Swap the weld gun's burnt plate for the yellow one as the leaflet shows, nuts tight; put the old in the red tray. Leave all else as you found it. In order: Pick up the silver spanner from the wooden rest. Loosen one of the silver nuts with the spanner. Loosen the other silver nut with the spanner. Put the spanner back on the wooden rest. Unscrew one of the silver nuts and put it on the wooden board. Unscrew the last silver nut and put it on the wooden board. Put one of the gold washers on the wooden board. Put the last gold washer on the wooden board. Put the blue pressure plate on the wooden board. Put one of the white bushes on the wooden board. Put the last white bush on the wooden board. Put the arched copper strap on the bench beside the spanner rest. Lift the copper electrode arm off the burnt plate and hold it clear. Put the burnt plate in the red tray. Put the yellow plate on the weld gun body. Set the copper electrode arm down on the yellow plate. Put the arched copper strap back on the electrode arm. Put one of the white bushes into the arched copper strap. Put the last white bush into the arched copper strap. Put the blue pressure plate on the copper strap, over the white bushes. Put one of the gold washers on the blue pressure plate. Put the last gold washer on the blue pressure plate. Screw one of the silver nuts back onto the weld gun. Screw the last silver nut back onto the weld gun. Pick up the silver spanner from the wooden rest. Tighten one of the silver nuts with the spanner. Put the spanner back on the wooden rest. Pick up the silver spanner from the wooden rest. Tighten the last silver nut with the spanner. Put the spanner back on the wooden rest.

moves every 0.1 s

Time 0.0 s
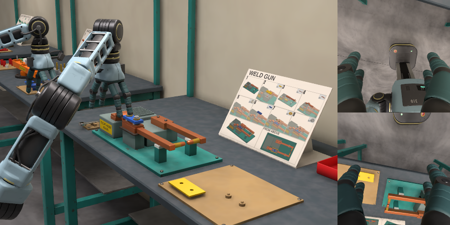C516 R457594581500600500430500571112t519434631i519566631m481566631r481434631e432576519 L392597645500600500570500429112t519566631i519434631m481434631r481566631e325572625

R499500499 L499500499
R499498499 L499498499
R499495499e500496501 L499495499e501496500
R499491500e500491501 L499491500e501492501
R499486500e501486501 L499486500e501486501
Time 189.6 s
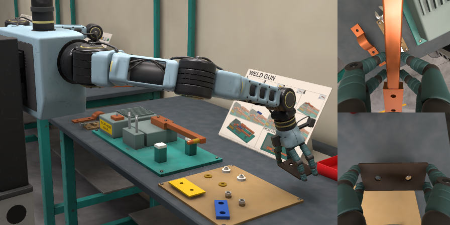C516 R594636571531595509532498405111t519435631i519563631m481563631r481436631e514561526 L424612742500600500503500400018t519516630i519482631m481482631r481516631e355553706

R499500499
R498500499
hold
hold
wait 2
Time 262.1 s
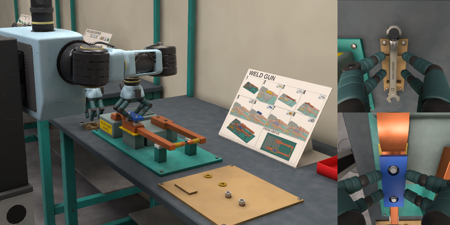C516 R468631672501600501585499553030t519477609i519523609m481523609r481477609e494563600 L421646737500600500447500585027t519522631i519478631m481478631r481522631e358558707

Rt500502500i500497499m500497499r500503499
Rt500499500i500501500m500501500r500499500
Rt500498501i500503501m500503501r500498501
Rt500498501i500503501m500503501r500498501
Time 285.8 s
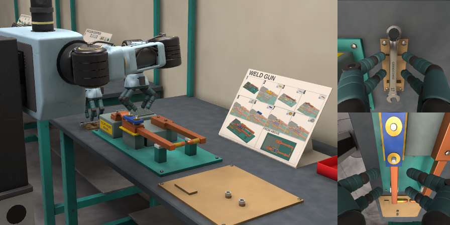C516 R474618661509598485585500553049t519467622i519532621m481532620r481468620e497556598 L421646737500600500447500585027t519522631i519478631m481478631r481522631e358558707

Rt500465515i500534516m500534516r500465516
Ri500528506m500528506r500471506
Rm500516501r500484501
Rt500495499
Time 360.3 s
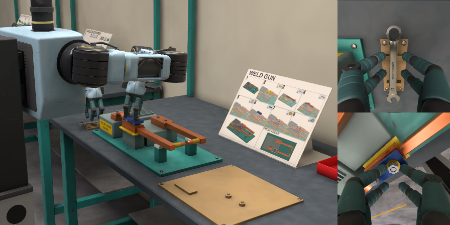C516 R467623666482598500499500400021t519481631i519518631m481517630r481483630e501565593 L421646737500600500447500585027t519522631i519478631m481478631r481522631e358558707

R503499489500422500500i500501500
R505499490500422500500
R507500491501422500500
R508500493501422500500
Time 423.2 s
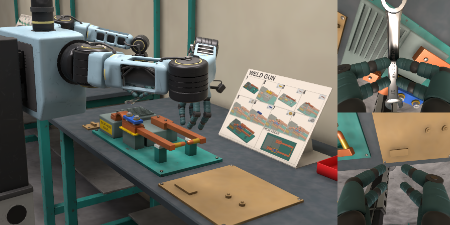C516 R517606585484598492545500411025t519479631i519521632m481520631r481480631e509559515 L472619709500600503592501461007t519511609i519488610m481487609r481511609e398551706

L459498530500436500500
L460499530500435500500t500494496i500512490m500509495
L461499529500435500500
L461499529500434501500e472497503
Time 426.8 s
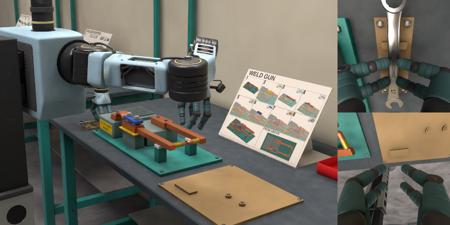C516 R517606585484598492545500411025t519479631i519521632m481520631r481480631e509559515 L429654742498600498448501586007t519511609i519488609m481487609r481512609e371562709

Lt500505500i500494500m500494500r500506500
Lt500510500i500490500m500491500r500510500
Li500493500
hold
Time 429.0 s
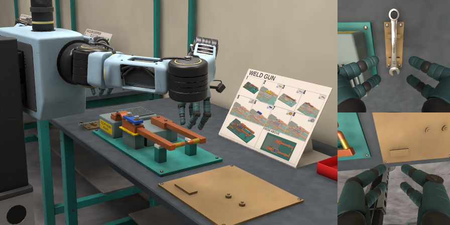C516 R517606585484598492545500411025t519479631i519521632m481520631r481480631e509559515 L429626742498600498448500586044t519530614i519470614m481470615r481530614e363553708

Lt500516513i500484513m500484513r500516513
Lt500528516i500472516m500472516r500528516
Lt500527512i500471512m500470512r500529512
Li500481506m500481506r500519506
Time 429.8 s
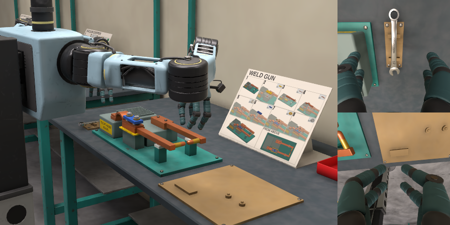C516 R517606585484598492545500411025t519479631i519521632m481520631r481480631e509559515 L429626742498600498448500586112t519565631i519434631m481434631r481566631e363553708

L494499495t500489500i500512500m500512500r500488500
L487500491501499499500i500512500m500512500r500488500
L482504488t500490500i500511500m500511500r500489500
L480509486501498499500t500490500i500511500m500511500r500489500
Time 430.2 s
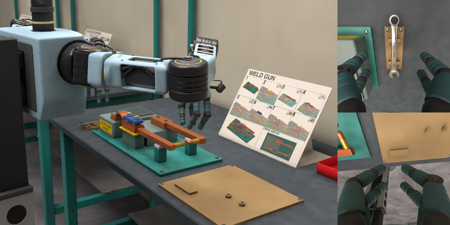C516 R517606585484598492545500411025t519479631i519521632m481520631r481480631e509559515 L425626739499600500448500585089t519553632i519448631m481448631r481552631e359554707

L483515488501499499500t500490500i500511500m500511500r500489500
L488520491t500490500i500511500m500511500r500489500
L493524495t500490500i500511500m500511500r500489500
L497526497t500490500i500511500m500511500r500489500
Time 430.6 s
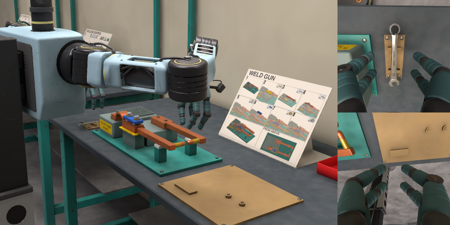C516 R517606585484598492545500411025t519479631i519521632m481520631r481480631e509559515 L421633737500600500447500585064t519540632i519460631m481460632r481540631e354556706

L498527499t500489500i500511500m500511500r500489500
L499527499t500489500i500512500m500511500r500488500
L499525499t500488500i500512500m500512500r500488500
L499522499t500497499i500504499m500504499r500496499
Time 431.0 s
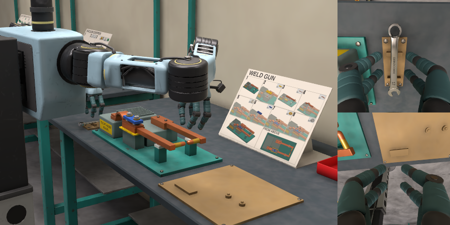C516 R517606585484598492545500411025t519479631i519521632m481520631r481480631e509559515 L421642737500600500447500585037t519527632i519473632m481473632r481527632e356558707

L499515499t500492498i500511497m500512497r500489497
Lt500496499i500504499m500504499r500496499
Lt500492499i500511498m500511498r500489498
Lt500499501i500500501m500500501r500500501
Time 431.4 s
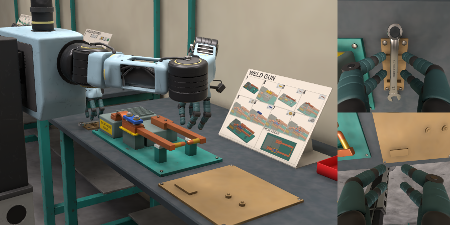C516 R517606585484598492545500411025t519479631i519521632m481520631r481480631e509559515 L421645737500600500447500585023t519520630i519481630m481481630r481519630e357559707

Lt500497499i500505499m500505499r500495499
Lt500502500i500496501m500497501r500503501
Lt500502500i500497501m500497501r500503501
hold
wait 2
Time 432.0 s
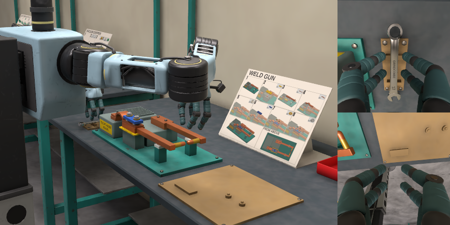C516 R517606585484598492545500411025t519479631i519521632m481520631r481480631e509559515 L421645737500600500447500585028t519522631i519478631m481478631r481522631e357559707

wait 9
L499506500499499499500
L499513500498499498500
L499517500
L499516500498500499500
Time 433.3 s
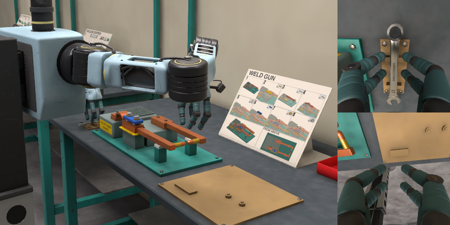C516 R517606585484598492545500411025t519479631i519521632m481520631r481480631e509559515 L421649737501600498446502584028t519522631i519478631m481478631r481522631e358560707

L499510499
L499505499
hold
hold
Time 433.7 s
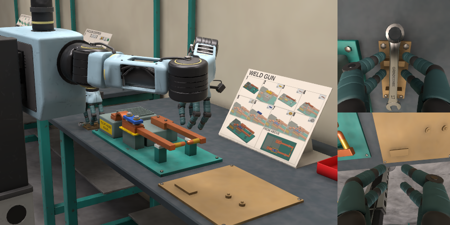C516 R517606585484598492545500411025t519479631i519521632m481520631r481480631e509559515 L421651737501600497446503584028t519522631i519478631m481478631r481522631e359561708

hold
hold
L500500499
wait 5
Lt500496500i500505500m500505500r500495500
hold
Lt500496500m500505500
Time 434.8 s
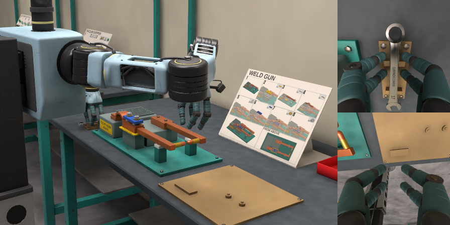C516 R517606585484598492545500411025t519479631i519521632m481520631r481480631e509559515 L421652737502600497446503584022t519519631i519481631m481481631r481519631e359561708

Lt500496500i500505500m500505500r500495500
Lt500496500i500505500m500505500r500495500
Lt500496500m500505500r500495500
Lt500501500i500505500m500500499r500501500
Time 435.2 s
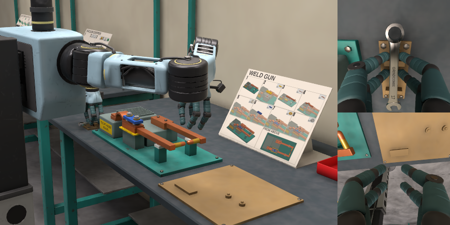C516 R517606585484598492545500411025t519479631i519521632m481520631r481480631e509559515 L421652737502600497446503584014t519516631i519486632m481485631r481516632e359561708

Lt500494498i500510496m500511496r500490496
Lt500487494i500520490m500521490r500479490
Lt500481491i500526485m500528485r500470484
L499498500
L499496499r500472485
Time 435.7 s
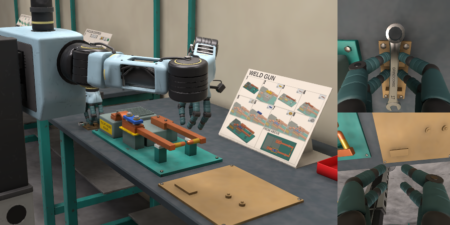C516 R517606585484598492545500411025t519479631i519521632m481520631r481480631e509559515 L421652737502600497446503584011t519514630i519488631m481487631r481514631e359561708

L499493499r500473485
L500491499t500484493m500527485
L500491499
hold
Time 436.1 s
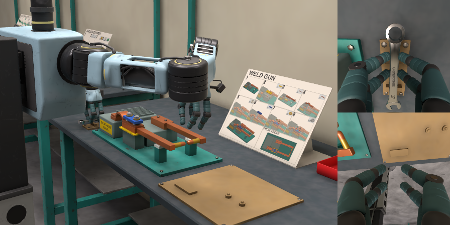C516 R517606585484598492545500411025t519479631i519521632m481520631r481480631e509559515 L421649737501600497446503584011t519514630i519488631m481487631r481514631e359560708

hold
L499498499
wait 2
L500487499e498494500
L500473499
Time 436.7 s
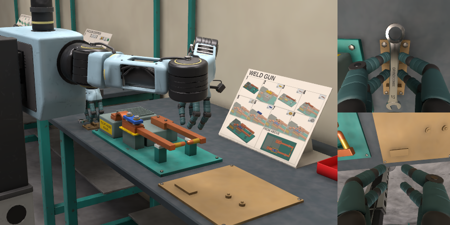C516 R517606585484598492545500411025t519479631i519521632m481520631r481480631e509559515 L421648737501600497446503584011t519514630i519488631m481487631r481514631e358560707

L503452498501503500500
L506437496501508500500
L517431490500522500500
L528434485500536500500
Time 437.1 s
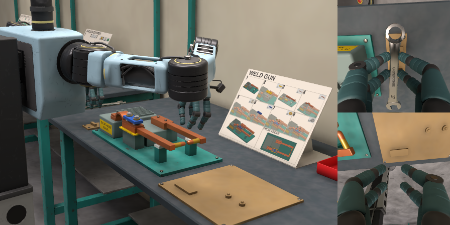C516 R517606585484598492545500411025t519479631i519521632m481520631r481480631e509559515 L423631736501600498454503589011t519514630i519488631m481487631r481514631e355556706

L540447479500550500500e528484507
L548462476500558500500e538483508
L551477474500563500500e543484507
L552488473500564500500
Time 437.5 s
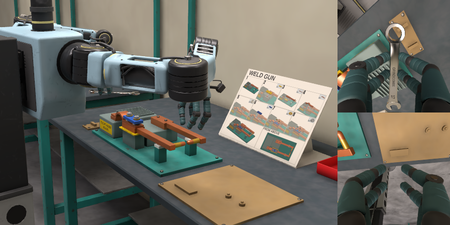C516 R517607585484598492545500411025t519479631i519521632m481520631r481480631e509559515 L438616729500600498514502599011t519514630i519488631m481487631r481514631e365551708

L551495473500565499500
L551498473500565499500
L551499473500565498500
L552499473500565498500
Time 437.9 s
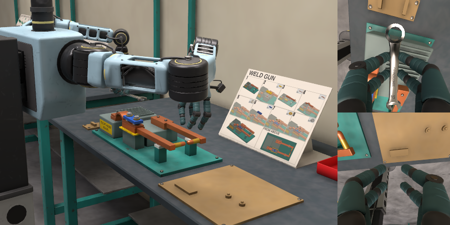C516 R517606585484598492545500411025t519479631i519521632m481520631r481480631e509559515 L455615720498600498577503563011t519514630i519488631m481487631r481514631e381549709

L552499473500565498500
L551500474500564498500
L549502475500560499500e551502486
L546505476499554499500
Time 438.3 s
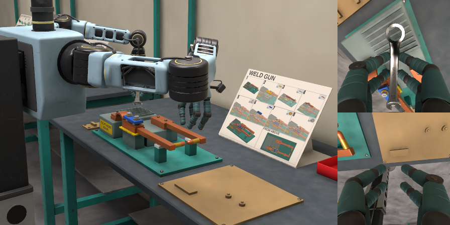C516 R517607585484598492545500411025t519479631i519521632m481520631r481480631e509559515 L472616712498600499600502495011t519514630i519488631m481487631r481514631e397550706

L539511480499540499500
L530517484500526499500
L522521489
L515521491500505499500
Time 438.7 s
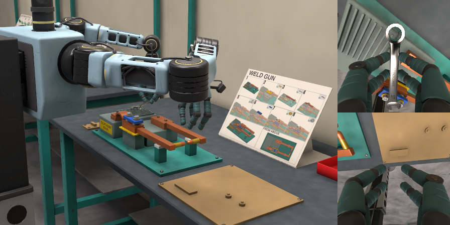C516 R517607585484598492545500411025t519479631i519521632m481520631r481480631e509559515 L484620706497600499591502459011t519514630i519488631m481487631r481514631e409553701

L509515495
hold
hold
hold
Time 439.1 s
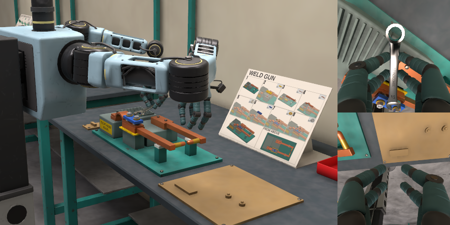C516 R517607585484598492545500411025t519479631i519521632m481520631r481480631e509559515 L487624704498600499591502458011t519514630i519488631m481487631r481514631e412555700

hold
hold
L498499500
L497499501
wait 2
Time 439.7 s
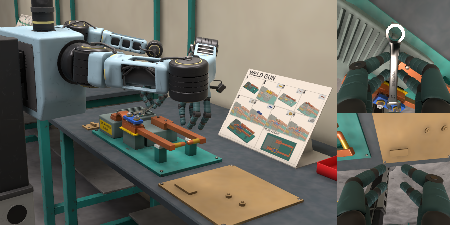C516 R517607585484598492545500411025t519479631i519521632m481520631r481480631e509559515 L486624705498600499591502458011t519514630i519488631m481487631r481514631e412555700

hold
hold
L497500493
L495500487500499501500
L495500483
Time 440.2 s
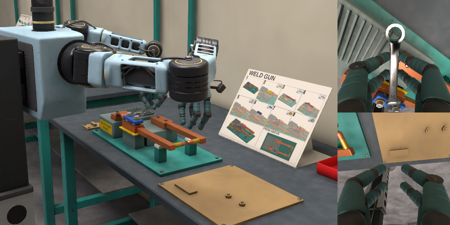C516 R517607585484598492545500411025t519479631i519521632m481520631r481480631e509559515 L485625703497600499591502458011t519514630i519488631m481487631r481514631e411555700

L495499483
L496499484
L497499486
L499499488500503500500i500526485r500472485
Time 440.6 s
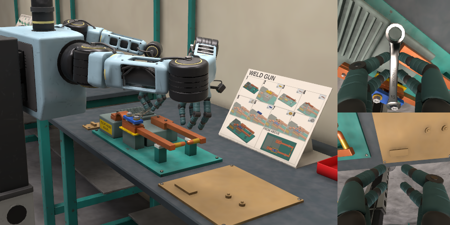C516 R517607585484598492545500411025t519479631i519521632m481520631r481480631e509559515 L485625697497600500591503459011t519514630i519488631m481487631r481514631e411554700

L504499488500507500500
L515499485499517500500
L525499480499528501500
L531500473500536500500
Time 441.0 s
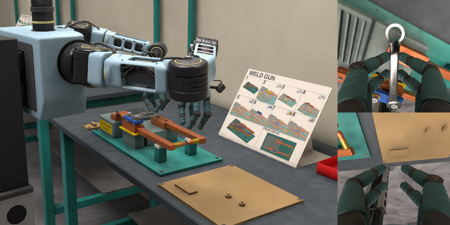C516 R517606585484598492545500411025t519479631i519521632m481520631r481480631e509559515 L490625693496600500580503441011t519514630i519488631m481487631r481514631e415555698

L532500467500540500500
L529499462500541500500
L525499459500542500500
L520499456500542499500
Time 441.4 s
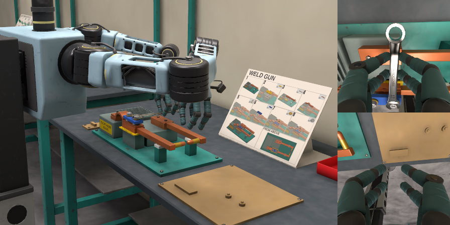C516 R517607585484598492545500411025t519479631i519521632m481520631r481480631e509559515 L500625681496600502545503411011t519514630i519488630m481486631r481514631e426556689

L515499454499542499500
L509499452499542500500
L503499452499542500500
L497499452500541500500
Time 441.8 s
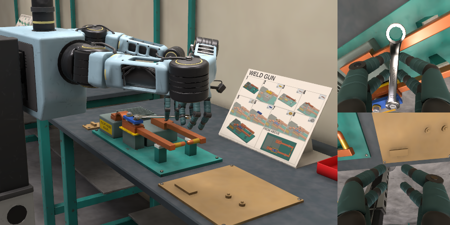C516 R517607585484598492545500411025t519479631i519521632m481520631r481480631e509559515 L504625665497600503498503400011t518514630i519488630m481486631r481513631e431557683

L491499453500541500500
L485499454500541500500
L481499456499540500500
L479499462499536500500e500495500
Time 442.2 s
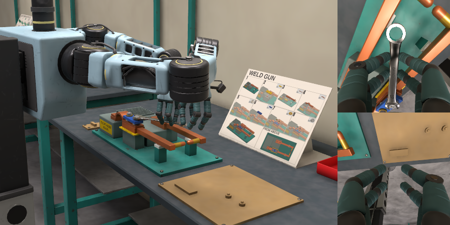C516 R517607585484598492545500411025t519479631i519521632m481520631r481480631e509559515 L499625650500600504452503412011t518514630i519488630m481486631r481513631e432556681

L479499469499530501500
L485499480499519501500
L491499490
hold
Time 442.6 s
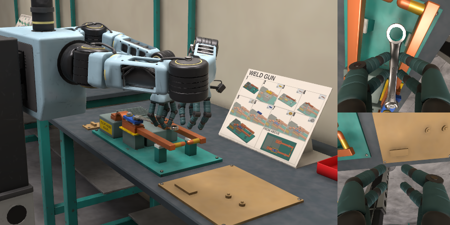C516 R517607585484598492545500411025t519479631i519521632m481520631r481480631e509559515 L495625644500600503434502425011t518514630i519488630m481486631r481513630e431555682

L498499499500500500500
Lt500485494r500474485
hold
hold
L492499493500507500500
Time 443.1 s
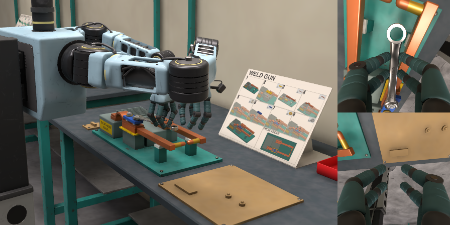C516 R517607585484598492545500411025t519479631i519521632m481520631r481480631e509559515 L495625643500600503434502425011t518515630i519488630m481486631r481513630e431555682

L485499487500516500500
L477499482500524500500
L472499481500528500500
L469499482500530500500
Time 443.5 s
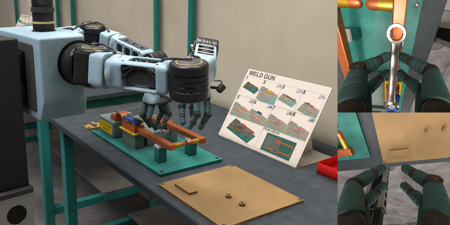C516 R517607585484598492545500411025t519479631i519521632m481520631r481480631e509559515 L488625638501600503416503446011t518515630i519488630m481486631r481513630e430554684

L468499484500530500500
L466499487500530501500
L465499489500530501500
L466499492500529501500
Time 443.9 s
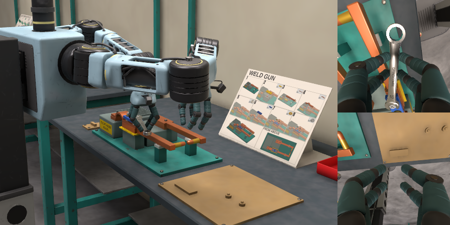C516 R517607585484598492545500411025t519479631i519521632m481520631r481480631e509559515 L478625634502600503402503478011t518514630i519488630m481486631r481513631e427553687

L469499495500526501500
L478499497500517501500
L487499498500509501500
L494499499m500529484
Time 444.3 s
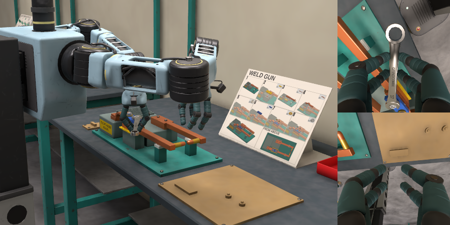C516 R517607585484598492545500411025t519479631i519521632m481520631r481480631e509559515 L472625633502600502400502497011t518514630i519487630m481486631r481513630e424552690

hold
hold
L488499500500508500500
L478499501500517500500
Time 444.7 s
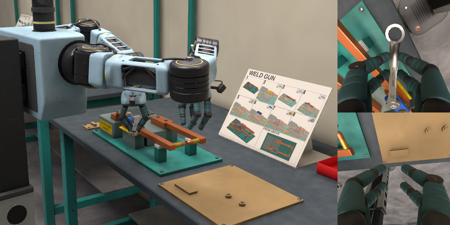C516 R517607585484598492545500411025t519479631i519521632m481520631r481480631e509559515 L470625633502600502400502502011t518514630i519487630m481486631r481513631e423552691

L468499503500525500500
L464499505500528500500
L463499509500530500500
L463499512500531501500e477494515
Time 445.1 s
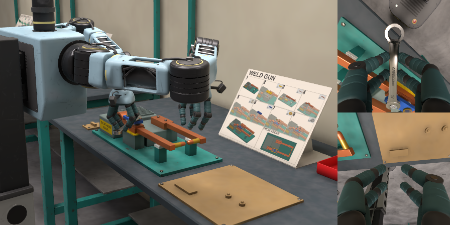C516 R517607585484598492545500411025t519479631i519521632m481520631r481480631e509559515 L460625635504600501406503534011t518513630i519487631m481486631r481513630e417552696

L466499514500530501500
L469500515500526501500
L478500511500518501500
L486500507
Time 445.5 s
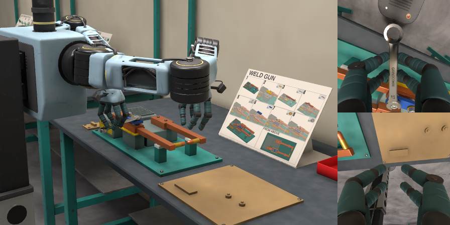C516 R517607585484598492545500411025t519479631i519521632m481520631r481480631e509559515 L453625639504600499419503558011t518513630i519486631m481486631r481513630e409550701

hold
Lt501487495i500528484
hold
hold
L497499500501498500500
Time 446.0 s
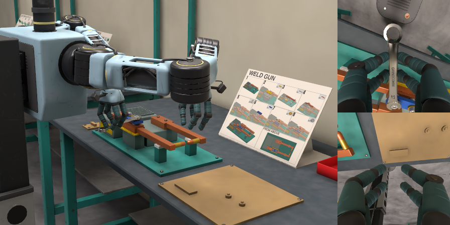C516 R517607585484598492545500411025t519479631i519521632m481520631r481480631e509559515 L452625639503600500420503559011t519512630i519486631m481485631r481513630e409550701

L499499498501496500500
L501499497501495500500
L502500496500495500500i500529483
L500500492
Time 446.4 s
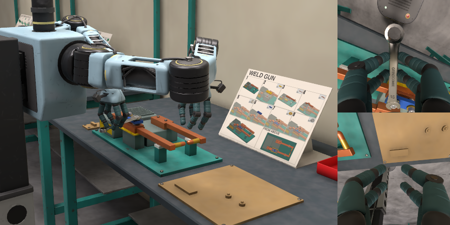C516 R517607585484598492545500411025t519479631i519521632m481520631r481480631e509559515 L453625639503600500417502556011t519513630i519487630m481486631r481513630e410550700

L497499488
L494499484
L494498483
L495492486
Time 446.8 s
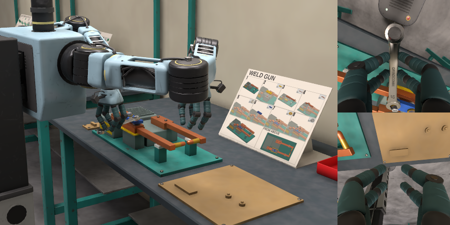C516 R517606585484598492545500411025t519479631i519521632m481520631r481480631e509559515 L452625634503600500416502555011t519514630i519487630m481486631r481513630e413550698

L499485492500497500500
L512486504500484500500
L528491515500468500500
L541496524500454500500
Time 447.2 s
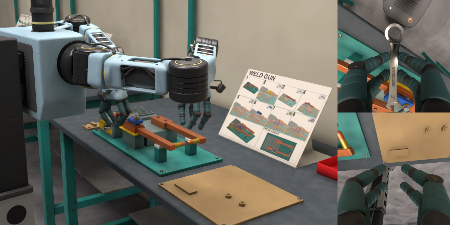C516 R517607585484598492545500411025t519479631i519521632m481520631r481480631e509559515 L457621635502600501407502536011t519514630i519487630m481486631r481513630e415549697

L549498528500446499500t499486494i500527485
L552499531501442499500
L554499532501441499500e515501489
L554498532501440499500e518501486
